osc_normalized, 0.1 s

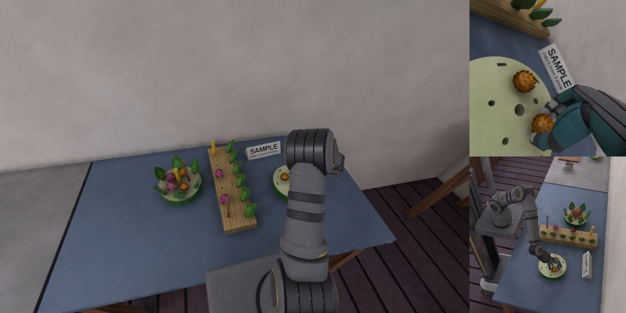R 472 -253 59, 7 -16 -98, 94 34 1, 28, tips 12 17 104, 18 58 105, 3 59 106. Base. Camera 17 140 743, 66 -15 -74, -23 -97 0

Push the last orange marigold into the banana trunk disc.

[0.000, 0.000, 0.000, 0.000, 0.000, 0.000, 0.66, -0.005, -0.033, 0.006, 0.005, 0.020, 0.002, -0.003, 0.013, 0.002, 0.000, 0.000, 0.000]
